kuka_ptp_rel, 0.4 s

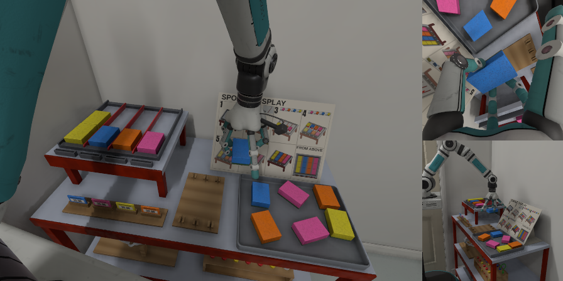R joints 14 28 106 0 46 -114, 562 -124 212, 0 0 -100, -18 98 0, 54, tips 0 -35 146, 110 -35 132, 20 28 147, -20 28 147, -110 -36 132. Torso joints 759. Base. Camera 99 -156 596, 76 20 -62, 29 -96 5

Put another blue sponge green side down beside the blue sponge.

PTP_REL {A1 -7.81, A2 -2.36, A3 1.14, A4 -0.39, A5 1.17, A6 8.64}
GRIP(51.9)
